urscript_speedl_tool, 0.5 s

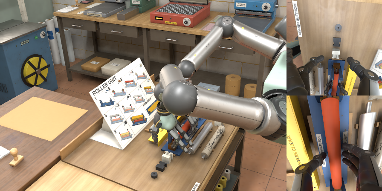R 150 921 1308, 9 99 -5, 86 -10 -50, 42, tips 0 -31 145, 23 29 146, 0 29 146, -23 29 147. L 45 835 1089, 0 100 0, -86 0 51, 61, tips 0 44 145, 23 -102 129, 0 -35 147, -23 -102 129. Base. Camera 1825, -3 49 87, 100 5 0

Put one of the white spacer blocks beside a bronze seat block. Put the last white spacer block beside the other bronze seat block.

speedl(in_tool([0.000, 0.000, 0.000, 0.00, 0.00, 0.00]), a=5) # right
rq_move(170) # right
set_thumb([0.000, 0.000, 0.000]) # right
set_index([0.000, 0.000, 0.000]) # right
set_middle([0.000, 0.000, 0.000]) # right
set_ring([0.000, 0.000, 0.000]) # right
speedl(in_tool([0.000, 0.000, 0.000, 0.00, 0.00, 0.00]), a=5) # left
rq_move(154) # left
set_thumb([0.000, -0.009, 0.000]) # left
set_index([0.000, -0.002, 0.000]) # left
set_middle([0.000, 0.001, 0.000]) # left
set_ring([0.000, -0.001, 0.001]) # left
set_base([0.000, 0.000, 0.000])
